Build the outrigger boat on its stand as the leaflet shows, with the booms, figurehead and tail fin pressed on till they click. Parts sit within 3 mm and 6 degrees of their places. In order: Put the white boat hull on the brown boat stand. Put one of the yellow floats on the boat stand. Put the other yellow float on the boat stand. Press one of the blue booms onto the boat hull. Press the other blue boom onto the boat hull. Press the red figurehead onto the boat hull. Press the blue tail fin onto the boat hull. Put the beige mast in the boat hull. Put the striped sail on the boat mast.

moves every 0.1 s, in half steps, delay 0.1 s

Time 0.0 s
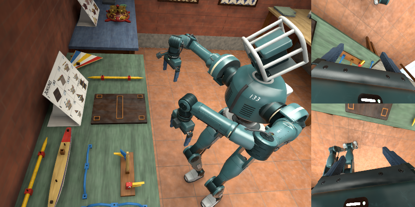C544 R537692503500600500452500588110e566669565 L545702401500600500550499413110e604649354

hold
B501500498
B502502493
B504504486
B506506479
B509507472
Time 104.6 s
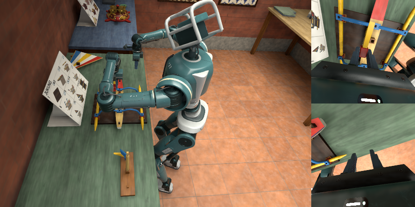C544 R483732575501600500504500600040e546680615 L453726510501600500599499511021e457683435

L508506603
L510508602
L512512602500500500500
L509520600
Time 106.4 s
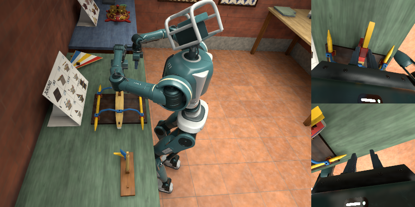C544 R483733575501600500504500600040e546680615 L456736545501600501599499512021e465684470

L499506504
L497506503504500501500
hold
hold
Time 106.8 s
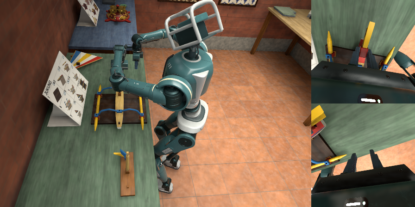C544 R483733575501600500504500600040e546680615 L456737546500600503599500512021e465685469

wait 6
L500504500
L500506500
L500508500
L500508500
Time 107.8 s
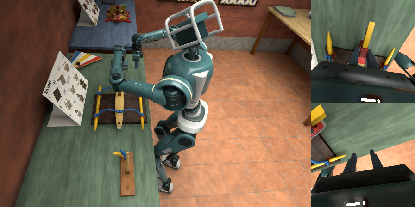C544 R483733575501600500504500600040e546680615 L456738546500600503599500512021e465686469

L500510500
L500510500
L500510500
L500510500
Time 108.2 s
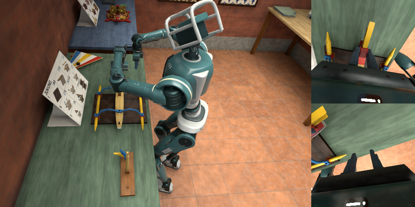C544 R483732575501600500504500600040e546680615 L456739546500600503599500512021e465686469

hold
hold
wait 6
L500508500
L500510500
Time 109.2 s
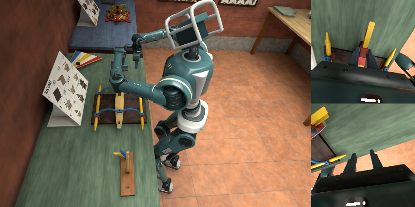C544 R483732575501600500504500600040e546680615 L456740546500600504599500512021e465687469

L500510498
hold
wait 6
L500502498
L500498498
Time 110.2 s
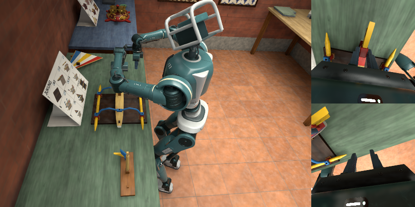C544 R483732575501600500504500600040e546680615 L456741546500600504599500512021e465687469

hold
hold
hold
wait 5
R506498482500498508503
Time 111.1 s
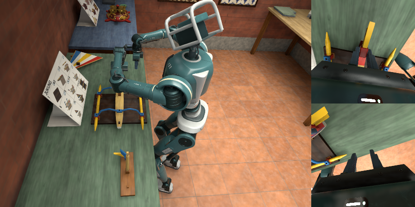C544 R483732574500600500504500600040e546680615 L456740546500600503599500512021e465687469

R512494463499496516494
R518490443499492525500
R517488429498490531493
R515490419497488535500
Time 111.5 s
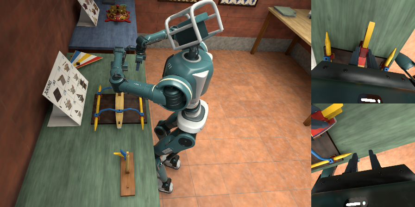C544 R487731564484599500499500600030e549681616 L456740546500600503599500512021e465687469

R509494416497488533496
R502496414496488529500
R497498409496488528500
R490498408497490525500e439518474
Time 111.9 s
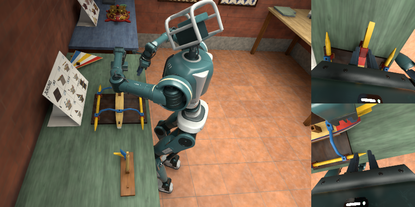C544 R488730543460591495489501599026e544684614 L456740546500600503599500512021e465687469

R487500409497490523494
R481498410497488523500
R478498409495488524500
R474498409494490522500
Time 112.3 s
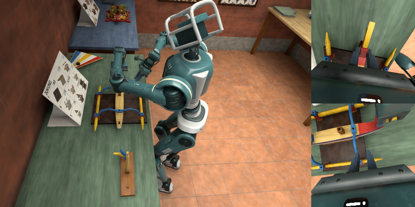C544 R484729526447584490482501598020e529689605 L456740546500600503599500512021e465687469

R473502412496490517496
R467508415497492513500
R462514418498494511500
R455520424498494511500
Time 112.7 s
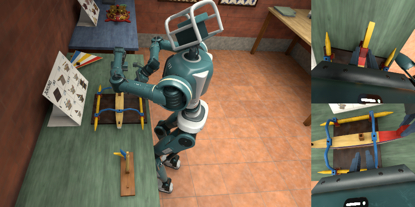C544 R478731508440578485476501597016e516694591 L456740546500600503599500512021e465687469

R448528431496494511500
R443536445498494509500 L500502500
R442542457499496504503
R449538474
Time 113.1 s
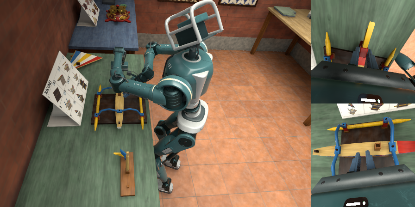C544 R466738496436574482473500596019e510699581 L456740546500600503599500512021e465687469

R465530487498500500496
R481516496
hold
hold
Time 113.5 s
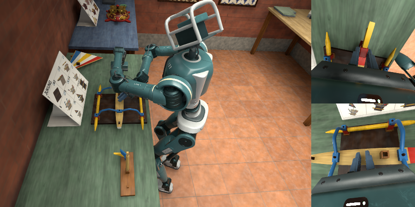C544 R461742494435574481473501596015e509700578 L456740546500600503599500512021e465687469

hold
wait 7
R500506500
R500510500
R500512500
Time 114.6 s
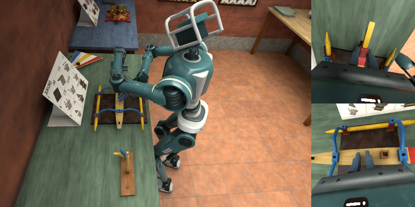C544 R461743494435574481473501596015e509701578 L456740546500600503599500512021e465687469

R498510500
R498510500
R498512502
hold
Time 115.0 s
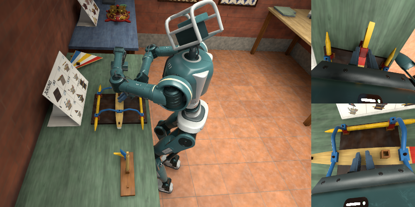C544 R461743494435573481473501596015e510701578 L456740546500600503599500512021e465687469

hold
hold
R500514502502500498500
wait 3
L498506500
L498508500
L498512500
L498514500
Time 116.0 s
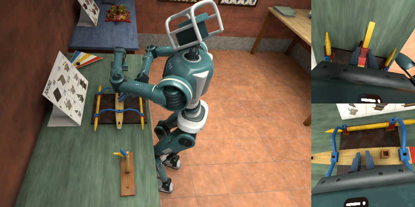C544 R461743494434573481473501596015e510701578 L456740546500600503599500512021e465687469

hold
hold
hold
hold
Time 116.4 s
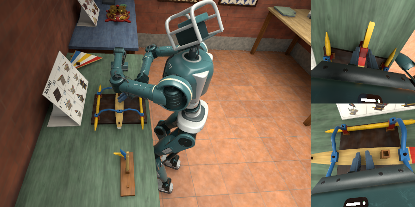C544 R461743494434573481473501596015e510701578 L456741546500600503599500512021e465687469

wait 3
L498510500
L498514500
L498516500
L498516500
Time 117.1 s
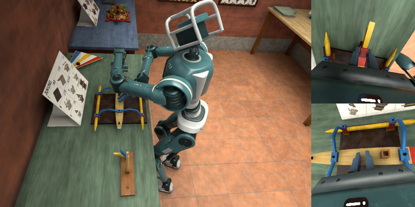C544 R461743494434573481473501596015e510701578 L456741546500600503599500512021e465687469

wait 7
L498510500
L498506500
L498500500
L498496500
hold
L498494500
hold
hold
hold
hold
hold
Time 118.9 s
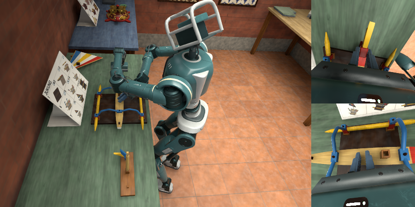C544 R461743494434573481473501596015e510701578 L456741546500600503599500512021e465687469

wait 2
L498500500
L498504500500500500515
hold
L500504500
hold
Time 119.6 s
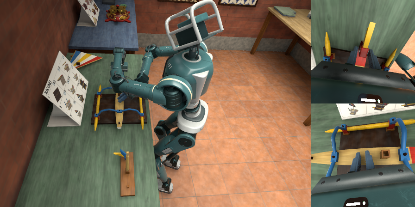C544 R461743494434573481473501596015e510701578 L456741546500600503599500512036e465687469

hold
L500502500
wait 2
L500478500
L497452497
